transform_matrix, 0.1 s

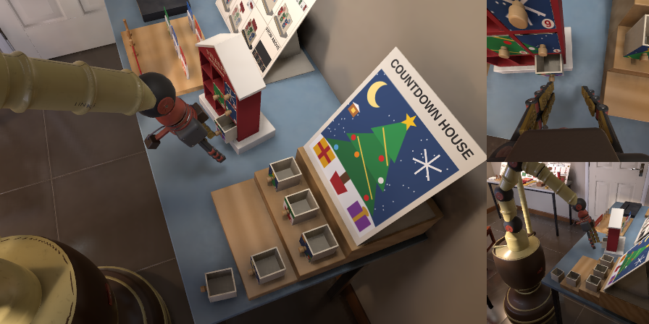R 577 181 859, 36 8 -93, 20 -98 0, 61. Base. Camera 474 -325 1639, 18 48 -86, 94 -35 0
matrix: 0.908 0.204 0.365 0.577 0.189 -0.979 0.079 0.181 0.373 -0.003 -0.928 0.859; gripper: 0.061
base: 0.000 0.000 0.000

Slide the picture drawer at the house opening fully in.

matrix: 0.909 0.204 0.364 0.598 0.190 -0.979 0.075 0.184 0.372 0.001 -0.928 0.860
